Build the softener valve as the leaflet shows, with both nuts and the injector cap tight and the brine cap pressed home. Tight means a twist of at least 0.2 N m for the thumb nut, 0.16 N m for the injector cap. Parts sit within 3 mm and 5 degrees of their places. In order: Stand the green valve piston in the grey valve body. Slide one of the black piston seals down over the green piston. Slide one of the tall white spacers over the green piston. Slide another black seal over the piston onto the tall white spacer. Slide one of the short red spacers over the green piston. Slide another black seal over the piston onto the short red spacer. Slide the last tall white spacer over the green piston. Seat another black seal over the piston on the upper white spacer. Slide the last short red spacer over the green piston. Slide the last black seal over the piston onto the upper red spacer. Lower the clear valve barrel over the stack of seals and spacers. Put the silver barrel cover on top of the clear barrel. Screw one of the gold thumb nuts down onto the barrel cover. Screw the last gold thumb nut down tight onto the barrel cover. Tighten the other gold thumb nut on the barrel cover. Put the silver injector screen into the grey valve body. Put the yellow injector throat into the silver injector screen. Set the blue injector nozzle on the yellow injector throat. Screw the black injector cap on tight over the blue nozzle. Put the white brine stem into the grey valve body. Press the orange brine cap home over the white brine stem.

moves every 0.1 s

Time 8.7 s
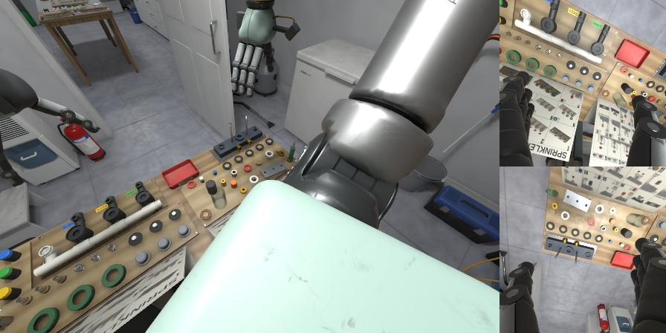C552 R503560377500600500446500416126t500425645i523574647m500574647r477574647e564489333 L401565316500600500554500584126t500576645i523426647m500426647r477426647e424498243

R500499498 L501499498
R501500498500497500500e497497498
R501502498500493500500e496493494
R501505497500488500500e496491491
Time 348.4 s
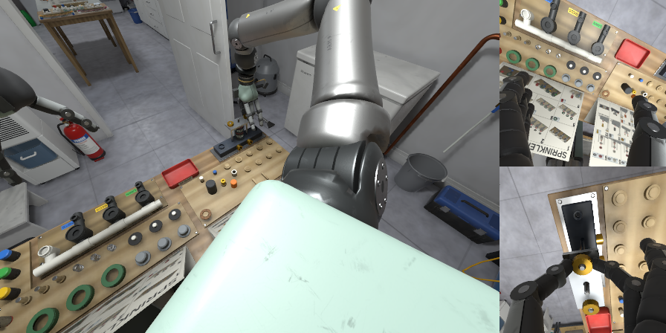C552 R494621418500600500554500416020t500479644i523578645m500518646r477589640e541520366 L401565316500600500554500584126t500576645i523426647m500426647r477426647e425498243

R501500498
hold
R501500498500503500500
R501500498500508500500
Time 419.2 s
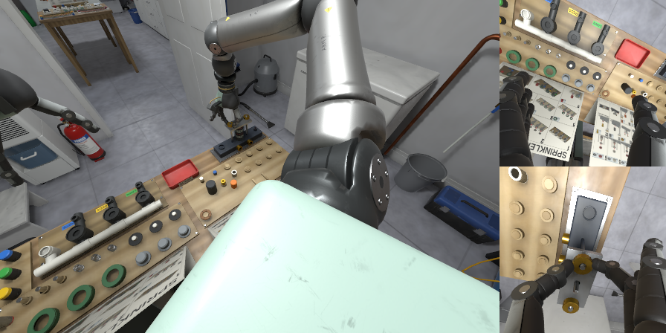C552 R477621405500600500417500556020t500480644i523584643m500518646r477578645e536522367 L401565316500600500554500584126t500576645i523426647m500426647r477426647e424498243

R500498498500506500500
R500498498500510500500
R500498498500507500500
hold
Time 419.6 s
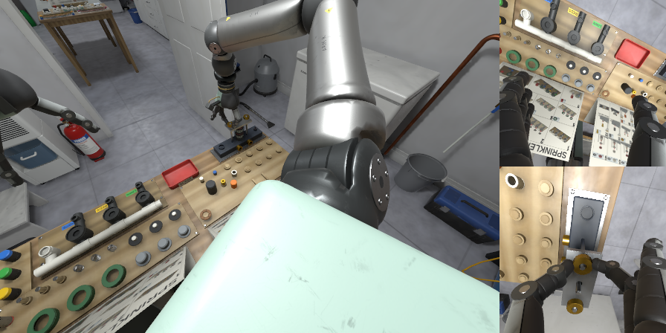C552 R477621405499600499422500563020t500480644i523584643m500518646r477578645e536522367 L401565316500600500554500584126t500576645i523426647m500426647r477426647e424498243

hold
R501498499501506500500
R501498499501510500500
R500498499500507500500
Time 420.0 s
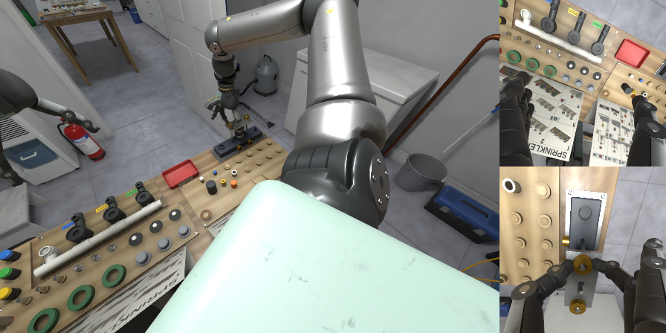C552 R477621405499600500427499568019t500480644i523584643m500518646r477578645e537523367 L401565316500600500554500584126t500576645i523426647m500426647r477426647e424498243

hold
hold
Rt500519492i500504498m500474488
Rt500507498i500501499m500491497
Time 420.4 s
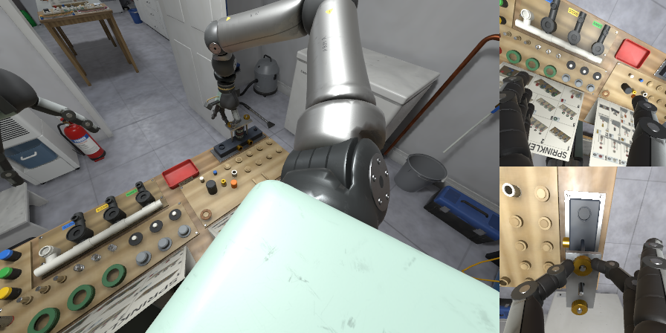C552 R477621405499600500428500570019t500480644i523584643m500517646r477578645e537523367 L401565316500600500554500584126t500576645i523426647m500426647r477426647e424498243

Rt500499500i500499500m500500501
Ri500499501m500501500
Rt500499500
Rm500500499
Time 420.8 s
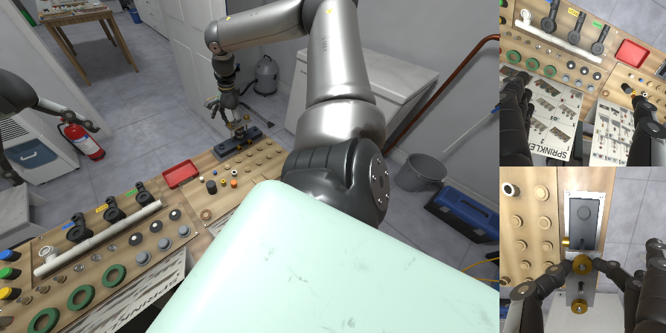C552 R477621405499600500428500570024t500477645i523584643m500520646r477578645e537523367 L401565316500600500554500584126t500576645i523426647m500426647r477426647e424498243

Rt500498499i500502499m500503499r500505498
Ri500503498
Rr500504498
R501499498t500499500m500501500
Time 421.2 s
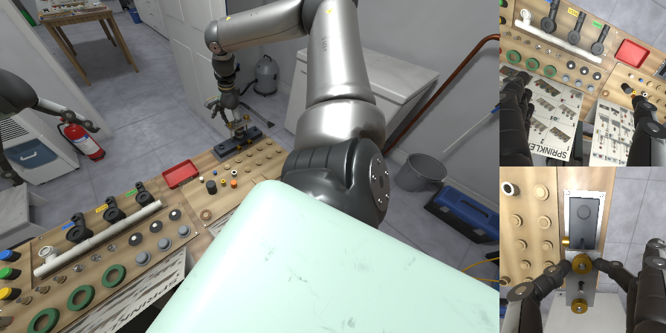C552 R477621405499600500428500570028t500476644i523585643m500522646r477582643e537523367 L401565316500600500554500584126t500576645i523426647m500426647r477426647e424498243

R501499498500499500500i500507495r500507496
R501499498500492500500i500509494m500501501r500513492
R500498499500483500500i500514490r500515490e496500501
R500498499500473500500i500511492r500513491
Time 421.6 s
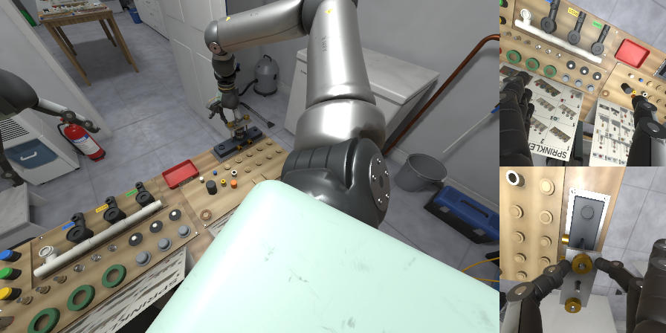C552 R477621405499600500417500556030t500475644i523593637m500523646r477594636e537523367 L401566316500600500554500584126t500576645i523426647m500426647r477426647e424498243

R501499498500466500500i500506495r500509493
R501499498501470500500i500504496r500506495
R500498498501478500500t500499501i500505495
R500498498500488500500i500506495r500502498
